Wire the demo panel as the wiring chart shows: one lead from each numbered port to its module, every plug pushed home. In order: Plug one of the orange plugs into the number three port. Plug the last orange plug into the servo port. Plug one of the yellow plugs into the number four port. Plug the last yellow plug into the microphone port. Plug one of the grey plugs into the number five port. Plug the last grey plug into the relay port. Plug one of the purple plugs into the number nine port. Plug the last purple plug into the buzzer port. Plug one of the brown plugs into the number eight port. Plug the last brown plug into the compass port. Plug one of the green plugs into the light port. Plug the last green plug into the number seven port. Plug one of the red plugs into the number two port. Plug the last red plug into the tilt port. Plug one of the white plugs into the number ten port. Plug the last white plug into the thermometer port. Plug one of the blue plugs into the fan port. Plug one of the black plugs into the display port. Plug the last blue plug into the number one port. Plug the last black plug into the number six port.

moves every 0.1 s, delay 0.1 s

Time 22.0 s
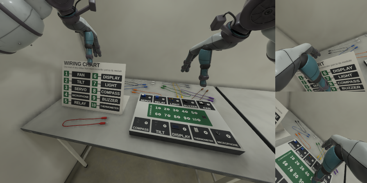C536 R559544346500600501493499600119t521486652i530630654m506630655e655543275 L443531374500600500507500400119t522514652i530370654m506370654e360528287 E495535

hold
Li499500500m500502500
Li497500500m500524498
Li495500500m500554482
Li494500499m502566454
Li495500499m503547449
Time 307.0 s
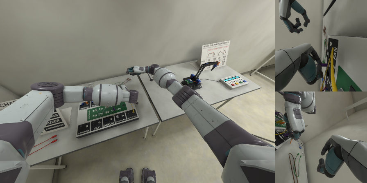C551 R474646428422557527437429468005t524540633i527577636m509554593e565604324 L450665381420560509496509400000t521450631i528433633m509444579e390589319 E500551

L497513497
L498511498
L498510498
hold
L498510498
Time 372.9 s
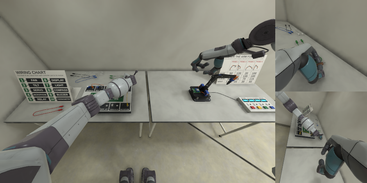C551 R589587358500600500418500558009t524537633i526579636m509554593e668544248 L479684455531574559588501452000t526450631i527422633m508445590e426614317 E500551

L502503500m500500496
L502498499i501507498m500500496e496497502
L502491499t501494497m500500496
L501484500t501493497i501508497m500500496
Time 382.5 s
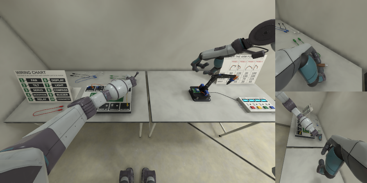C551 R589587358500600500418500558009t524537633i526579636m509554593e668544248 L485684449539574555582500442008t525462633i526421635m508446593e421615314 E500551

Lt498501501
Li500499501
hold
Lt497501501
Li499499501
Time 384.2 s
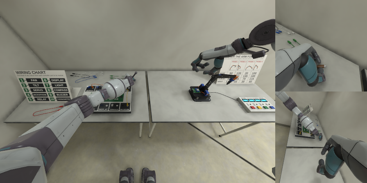C551 R589587358500600500418500558009t524537633i526579636m509554593e668544248 L485684451544574550575500434010t524463633i526420635m508446593e418613315 E500551

hold
Lt499500501
Lm500499500
hold
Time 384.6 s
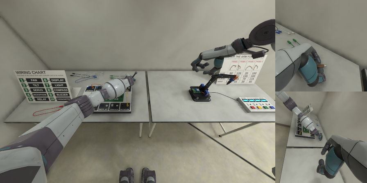C551 R589587358500600500418500558009t524537633i526579636m509554593e668544248 L485684451544574550575500434009t524463633i526420635m508446593e418613315 E500551

hold
Lt499499501i500502500
Lt500496500i501505500
hold
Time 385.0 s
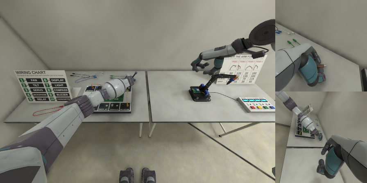C551 R589587358500600500418500558009t524537633i526579636m509554593e668544248 L485684451544574550575500434009t525462633i526421635m508445592e418613315 E500551

Li500505500
Lt499498500i500505500
Li501505500
Lt499497501i501505500
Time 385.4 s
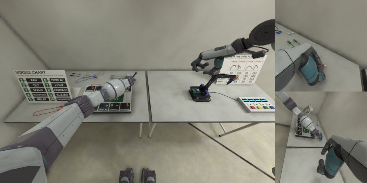C551 R589587358500600500418500558009t524537633i526579636m509554593e668544248 L485684451544574550575500434002t525459633i527427636m508445592e418613315 E500551

Lt499497501i501505500
Lt499500500i500501499
Lt500495498i501506497m500500498
Lt500491496i502510495m500501496
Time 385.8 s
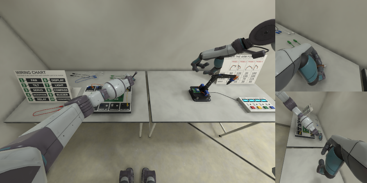C551 R589587358500600500418500558009t524537633i526579636m509554593e668544248 L485684451544574550575500434000t525458633i527430636m508445592e418613315 E500551

Lt500489495i502511494
L500503500i501510495m500500496
L500499500m500500496
L500493500m500500496
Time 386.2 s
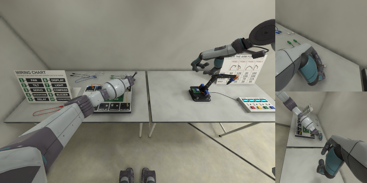C551 R589587358500600500418500558009t524537633i526579636m509554593e668544248 L485684451544574550575500434000t525457633i527432635m508445588e418613315 E500551

L500486500m500500496
L500480500t500492497i501507496m500500496
L500478499t500494498i501505498m500500496
L500479500m500500496e491491503
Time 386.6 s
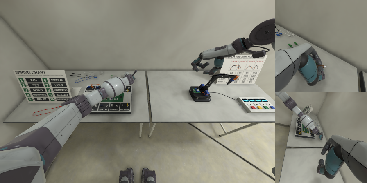C551 R589587358500600500418500558009t524537633i526579636m509554593e668544247 L485678451544574550575500434000t524457633i527432636m508445583e415612315 E500551

L500485501
L500492501m500499498
hold
hold
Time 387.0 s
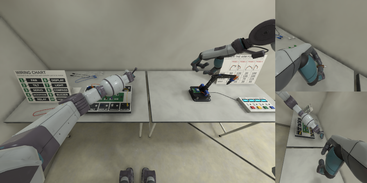C551 R589587358500600500418500558009t524537633i526579636m509554593e668544248 L485673451544574550575500434000t524457634i527432636m508445579e413610316 E500551

hold
hold
L494485493498502502500
L486469486495504504500
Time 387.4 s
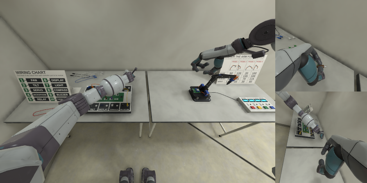C551 R589587358500600500418500558009t524537633i526579636m509554593e668544248 L485672451544575550575500434000t524457634i527432636m508444579e412610316 E500551

L479458478493505507500i501506497e457475499
L477461471491507508500t501493497i501507496e455472498
L475468464490508510500t501492497i501508496e454473494
L475475459490509511500t501491496i502509495e456476490
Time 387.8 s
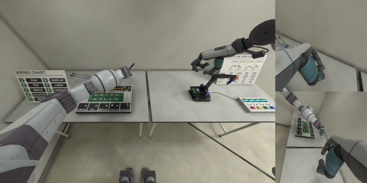C551 R589587358500600500418500558009t524537633i526579636m509554593e668544248 L476657440540583540570501428000t524457634i527432636m508444579e398602315 E500551

L476483455489509512500t501490495e460477489
L476487455489510512500t501489495i502510494e464478489
L477491456489510513500e468479489
L477494456489510513500e473481490
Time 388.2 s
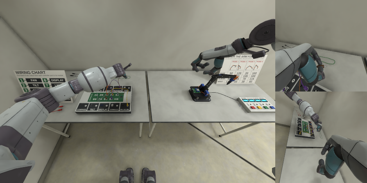C551 R589587358500600500418500558009t524537633i526579636m509554593e668544247 L466650422529593524560502420000t524457634i527432636m508444579e381593311 E500551

L479495458490509514500t502489495e476482491
L480495459491509514500e479482491
L481497459491509515500e482484492
L481497460491509515500e484485492
